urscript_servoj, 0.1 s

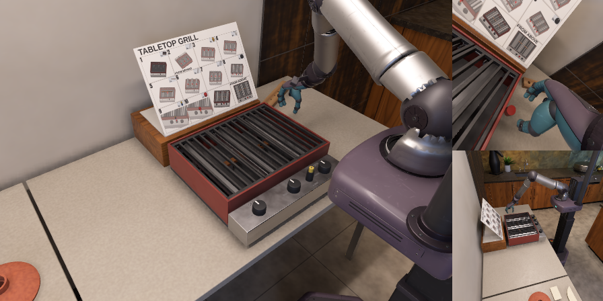R joints 11 69 -28 84 -71 -34 70, 605 -239 129, -1 0 -100, 100 -4 -1, 49, tips 14 15 124, 24 79 125, 7 79 125, -10 40 66, -21 39 59. Torso joints 868. Base. Camera -126 641 833, 61 -48 -64, -62 -79 1
servoj([0.1878, 1.2001, -0.4948, 1.4716, -1.2454, -0.6019, 1.2134])
rq_move(124)
set_thumb([0.014, 0.015, 0.124])
set_index([0.024, 0.079, 0.125])
set_middle([0.007, 0.079, 0.125])
set_ring([-0.010, 0.040, 0.066])
set_little([-0.021, 0.039, 0.059])
set_torso([0.868])
set_base([0.000, 0.000, 0.0000])

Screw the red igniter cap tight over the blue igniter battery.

servoj([0.2019, 1.2884, -0.4704, 1.3887, -1.1981, -0.5801, 1.1920])
rq_move(125)
set_thumb([0.015, 0.015, 0.124])
set_base([0.000, 0.000, -0.0002])
